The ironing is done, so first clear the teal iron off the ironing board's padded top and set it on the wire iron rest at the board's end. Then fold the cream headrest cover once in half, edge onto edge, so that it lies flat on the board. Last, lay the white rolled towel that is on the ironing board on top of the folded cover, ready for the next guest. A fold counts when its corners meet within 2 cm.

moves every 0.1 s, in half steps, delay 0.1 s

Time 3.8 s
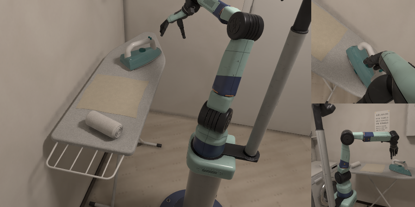C541 R528661577500600500402500520096t515488623i521606624m504606625r487607622l472604602e586605485

hold
R492500505499504503500
R478500517498510504500
R461502532497520507500
R446504545497530509500
R433504555496536512500
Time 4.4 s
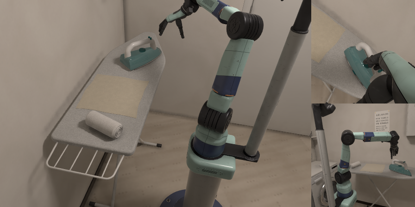C541 R525661579499600499403499524096t515488623i521606624m504606625r487607622l472604602e586606487

R423504562494542513500
R417504568494544516500
R414506570494546516500
R414506570495546518500
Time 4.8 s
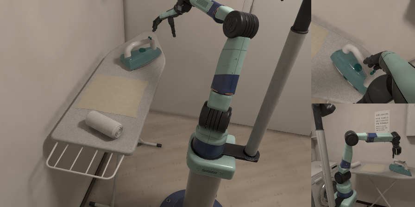C541 R515661587492600497410494542096t515488623i521606624m504606625r487607622l472604602e584608493

R411506569494548516500
R411510569495548518500
R410520568494546516500
R417536559495540515500
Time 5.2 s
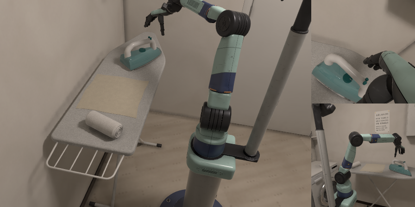C541 R501662597483598496423489563096t515488623i521606624m504606625r487607622l472604602e578610500

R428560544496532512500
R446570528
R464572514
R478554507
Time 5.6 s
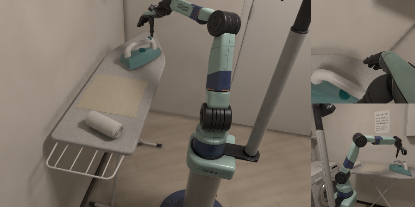C541 R491667604476597497436487575096t515488623i521606624m504606625r487607622l472604602e572613506

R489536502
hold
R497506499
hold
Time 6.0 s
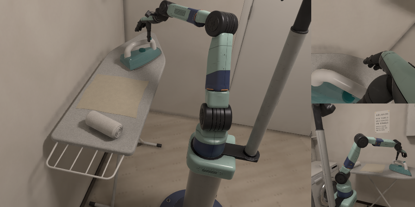C541 R487676606475597498438486577096t515488623i521606624m504606625r487607622l472604602e570614508

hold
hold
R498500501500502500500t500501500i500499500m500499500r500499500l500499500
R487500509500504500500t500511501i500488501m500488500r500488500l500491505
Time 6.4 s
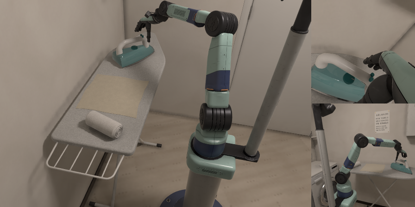C541 R487676605475597498438486577096t515488623i521606624m504606625r487607622l472604602e570614508

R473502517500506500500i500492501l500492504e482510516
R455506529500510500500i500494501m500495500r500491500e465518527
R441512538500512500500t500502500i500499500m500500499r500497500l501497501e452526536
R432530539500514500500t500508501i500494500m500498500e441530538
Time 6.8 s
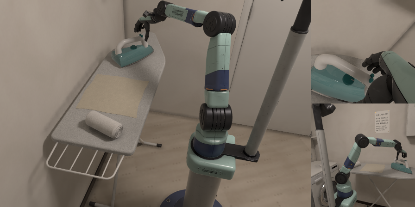C541 R484676607475597498440486579083t515499624i521597626m504596625r488595622l472594607e568615510

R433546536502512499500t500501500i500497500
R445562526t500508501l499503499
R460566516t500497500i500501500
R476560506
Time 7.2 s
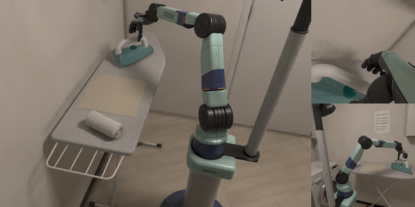C541 R474682613475597500445486582076t515503625i521593626m504594625r488594622l473592608e560620516

R484548501
R491532501
hold
hold
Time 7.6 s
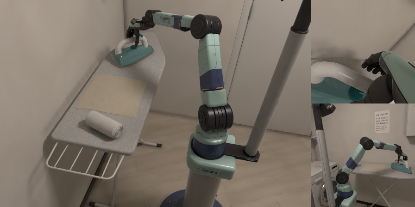C541 R471690614476597500445486583078t515500625i521593626m504594625r488594622l472595607e557622518

hold
hold
Rt500504500i500495500m500494500r500494500l500495502
R497502499t500510500i500489500m500488500r500488500l500489502
R496504500t500510500i500489500m500488500r500488500l500489502
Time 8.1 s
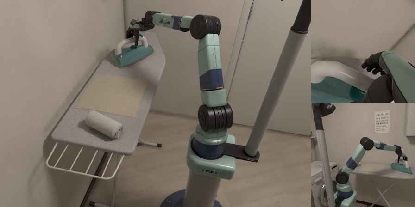C541 R471691614476597500446486583073t515502625i521590626m504590625r488591622l472592608e557622518

R494506502498500501500t500510500i500489500m500488500r500488500l500488500
R495506503t500509500i500488500m500488500r500488500l500489500
R495506503t500509500i500488500m500488500r500488500l500489500
R495504503t500509500i500487500m500488500r500488500l500489500
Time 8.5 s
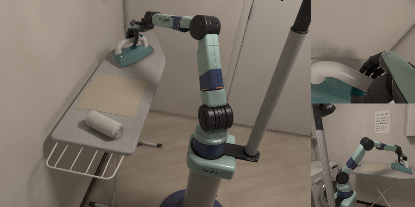C541 R470691614475597500446486583045t515515625i521575626m504574625r488575622l472576609e556623519

R494506502t500510500i500487500m500488500r500488500l500488500
R495506503t500511500i500488500m500488500r500488500l500489500
R494506502t500512500i500493500m500494500r500494500l500494500
R497504502t500508499i500497499m500499499r500496500l501496500
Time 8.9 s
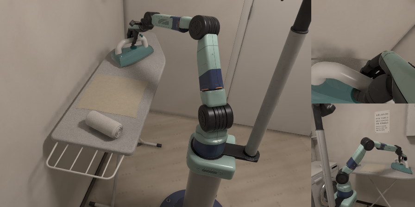C541 R469692614475597500446486583019t515526625i521560626m504559626r488560622l472562610e556623520

Rt501511496i500494497m500499498r500495500l501495500
Rt503525490i499488494m500495497
Rt505536483i499482492m500491496l500497499
Rt505537481i499483492m500491496l501495498
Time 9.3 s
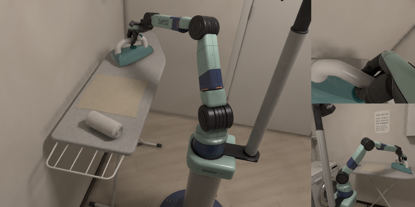C541 R469693614475597499445486583005t516535622i521553623m504556623r488554622l472559610e555624520

Rt504533483i499481491m501493497r500498500
R500490500t503530484i498479490
R501476497m500498500
R500460496i499478489
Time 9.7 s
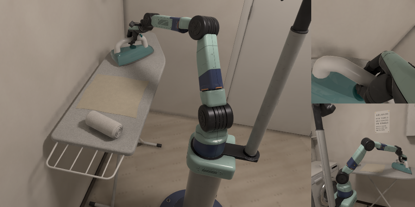C541 R468694614475597499445486583000t516538621i520554623m505548620r488553622l472558609e555624520

R498434489l502496499
R497412485
R495388470
R491366453502504499500
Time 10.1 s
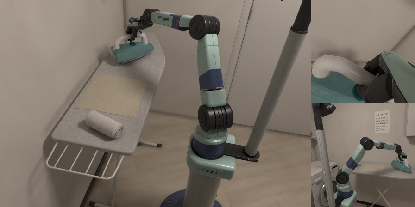C541 R468686613475597499446486583000t517538621i521554623m504548620r488552622l472558609e556622518

R484370424501506497500
R479388397501510497500
R472422373499514498500t502530485m500498499
R470452358500516500500
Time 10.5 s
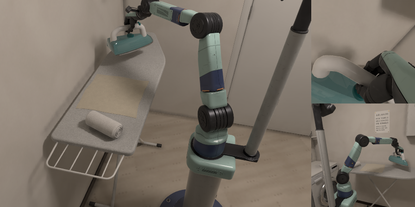C541 R466669602475597500448486584000t517538621i521554623m504548620r488552622l472558609e555615508

R467474350500518500500
R468486347500518500500
R467490345499518498500
R467492343499518498500
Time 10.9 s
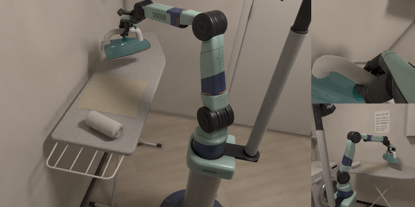C541 R462665583475597502455486588000t517538621i521554623m504547620r488552622l472558609e555607490

R466492344501518497500
R468492344501518497500t501529486i498477489m501498499l503495499
R467492345502520499500
R467492345500520500500
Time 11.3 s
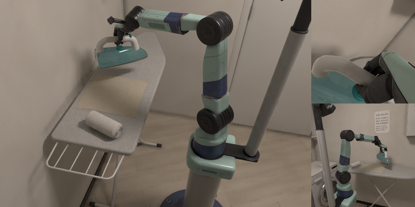C541 R456665557476597505465486593000t516538621i521554623m505547620r488552622l473558610e557603475

R466492344500520500500
R467492345499518498500
R467492345499518498500
R467492345499518498500
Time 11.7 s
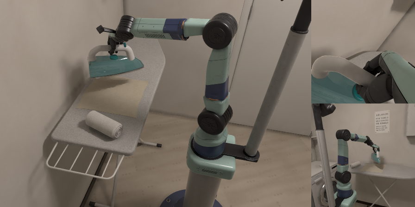C541 R452665537476597507473486595000t516538622i521554624m505547620r488552622l473558610e560602467

R466492344499518498500
R466492344502518499500e481502500
R466492344502518499500
R466492344502520499500
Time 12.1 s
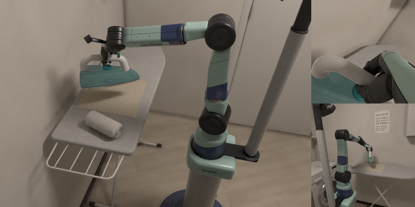C541 R446665511477597510483486598000t516538622i521554624m505547620r488552622l473558610e560601465

R466492344499520498500
R466492344499518498500
R466494344499518498500
R466494344499518498500t501529486i498477488m500498498l502495498
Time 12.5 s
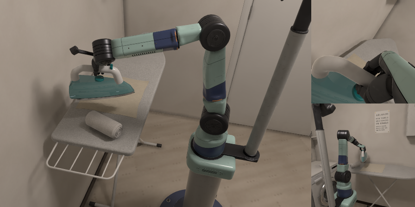C541 R442665488477597512493486599000t516538622i521554624m505547620r488552622l473558610e553602465

R466494344499518498500
R466494344499518498500
R466494344499518498500
R466496344499518498500
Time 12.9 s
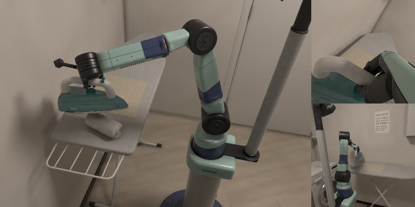C541 R437665465479597514502486599000t516538621i521553623m505547620r488552622l473557609e541606462

R466500344499518498500
R467506345499518498500
R468526351499516498500e402564433
R469546360500514500500
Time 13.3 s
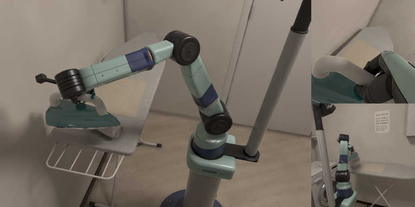C541 R432665442480597516511486598000t516538621i521553623m505547620r488552622l473557609e526612454

R474564383
R480574406
R487570432
R491558453
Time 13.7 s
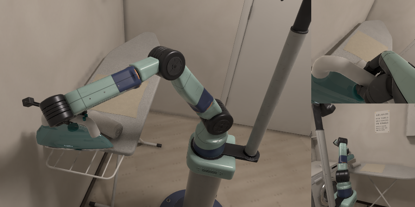C541 R428674426481597517516486598000t516538621i521553623m505547620r488552622l473557609e514621444

R496536472499500498500
R497518485
Rt501528487m500497498l502497499
hold
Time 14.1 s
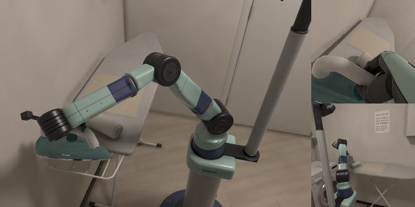C541 R427682420481597517517486598000t516538621i521553623m505547620r488552622l473557609e510625441

hold
hold
R504502500
R509512499
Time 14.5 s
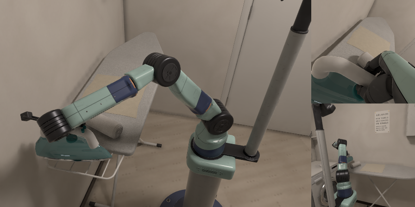C541 R427683420481597517516486598000t515538622i521553623m505547620r488552622l473558609e510625441

R513526499
R516536499
R514542500
R512544500e493506507
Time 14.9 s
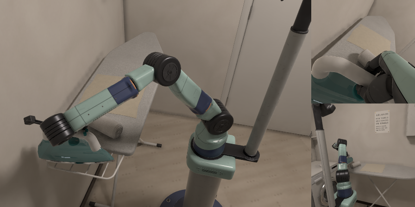C541 R428687420481597517516486598000t515538622i521553623m505547620r488552622l473558609e510625441

R509538499
R504528500
R502516499
hold
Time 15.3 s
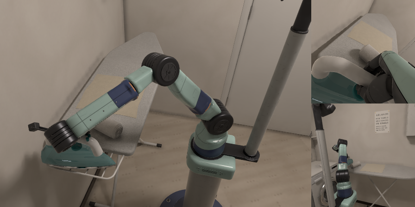C541 R430694420481597517516486598000t515538622i521553623m505547620r488552622l473558609e509626442

Rt502527487i499476487m500497497
hold
hold
hold
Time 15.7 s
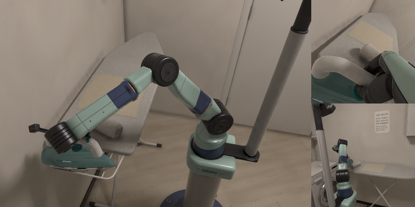C541 R429695420481597517516486598000t515538621i520553623m505547619r488552622l473558609e509626442

R502494499
R502498499
R502504499
R502508499
R502510499
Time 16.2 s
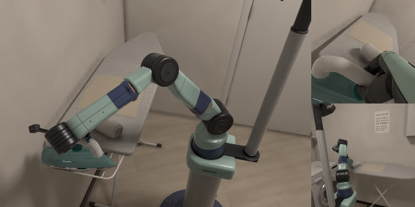C541 R430696420481597517516486598000t515538621i520553623m505547619r488552622l473558609e509626442

R500510500
R500508500
R500508500
R502508499
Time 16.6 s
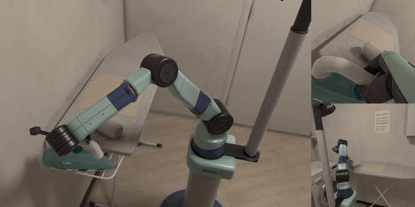C541 R429698420481597517516486598000t515538621i520553623m505547619r488552622l473558609e508627441

R502514499
R502492499t502526488l500497499
hold
Rt502526489i499476488m499500502r500498500
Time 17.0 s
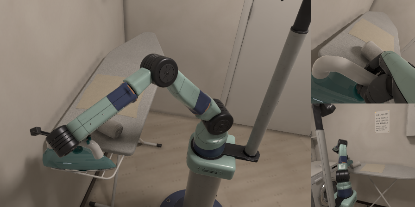C541 R429699420481597517517486598000t515539621i520552623m505546618r488552622l474557609e508627441

hold
hold
Rt503528487m500499500l499498500
R500498500t502522491i499482491
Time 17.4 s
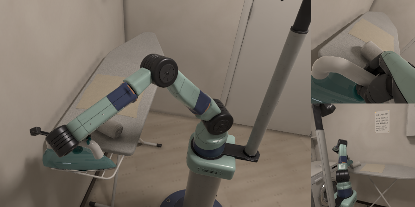C541 R430698420482597517516486598000t515538622i520552623m504546620r488550622l473557609e508627441

Rt501508498i500493498m501500500l500499500
R500496500t500499500i500501500m500502500r500501500l500501500
R502494499t500497500i500503500m500504500r500504500l500503500
R502492499t500496499i500503499m500506500r500506500l500504500
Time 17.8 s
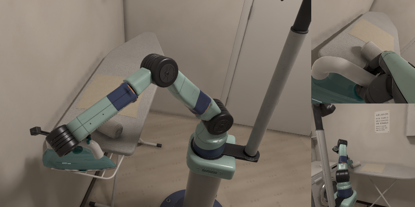C541 R429698420481597517516486598000t515536622i521554624m505546620r488550622l473558609e508627441

R502492499t500482501i500519500m499518503r500524501l500517500
Rt500465501i500533500m499535504r500535500l501528500
R500496500t500474502i500531500m499540502l500526499
R500494500t500487500i500516500m500524501l501512499
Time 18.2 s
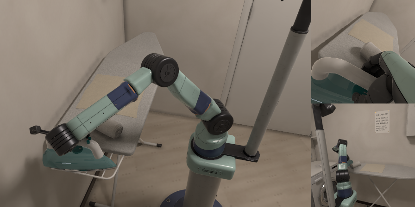C541 R430697420482597517516486598052t515511624i521580625m504574624r487580623l473583610e509626441

R500480500i500503501m500507501l500503499
R502460499t500501500
R503430498
R507402500i500499500
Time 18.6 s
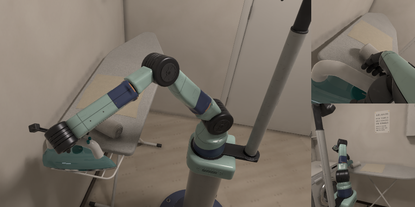C541 R430694420482597517516486598069t515505624i521589625m504589625r488589622l473589609e509626441

R518382512500496500500
R534376530499490498500e561448535
R555390560498482497500
R575414583497476495500
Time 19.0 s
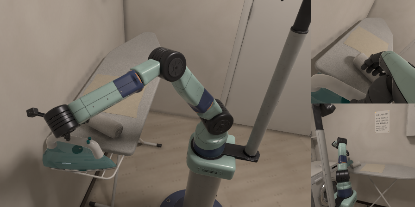C541 R432677422482597516514487598068t515506624i521588625m504588625r488589622l473589609e514621443

R588442603497470495500
R594464613496466493500
R595482622497462492500
R592496628497458492500
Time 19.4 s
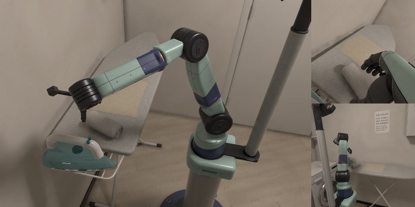C541 R443668434482598512501488599068t515506624i521588625m504588625r488589622l473589609e533609454

R587510632499454491500
R580520634499452491500
R575528635499450491500
R571534635499448491500
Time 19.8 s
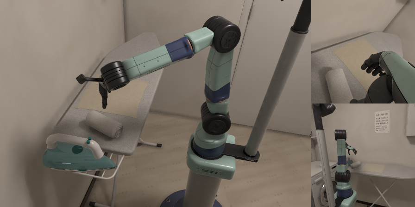C541 R457669456484599506475490596068t515506624i521588625m504588625r488589622l473589609e559601460

R568536635499448491500
R566538636500448493500
R566538636500448493500
R566538636500446493500
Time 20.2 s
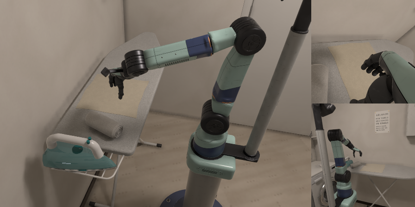C541 R467675476488599501450493586068t515506624i521588625m504588625r488589622l473589609e580601458

R566538636500446493500
R565538634500446493500
R565536637500446493500
R565538637500448493500
